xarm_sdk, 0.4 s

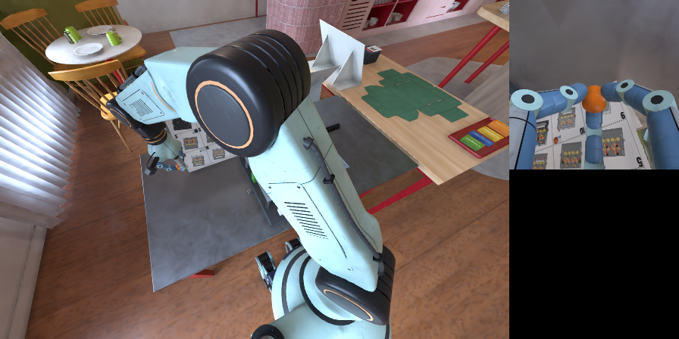R 450 303 982, 1 -4 -100, 86 51 -1, 16, tips 0 -16 145, 14 8 144, -14 8 145. Base. Camera 38 184 1487, 49 -21 -85, -38 -92 0
arm.set_servo_cartesian([450.0, 303.4, 982.5, -179.4, 2.4, 120.7])
arm.set_gripper_position(97)
arm.move_thumb(0.0, -16.0, 144.6)
arm.move_index(14.0, 8.1, 144.4)
arm.move_middle(-14.1, 8.0, 145.3)
base.move(0.0, 0.0, 0.0)

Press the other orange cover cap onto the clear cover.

arm.set_servo_cartesian([398.8, 246.4, 1000.1, -179.2, 1.6, 120.7])
arm.set_gripper_position(7)
arm.move_thumb(0.0, 1.0, 135.6)
arm.move_index(-10.7, -3.3, 128.5)
arm.move_middle(12.1, -7.1, 127.1)
base.move(0.0, 0.1, 0.0)
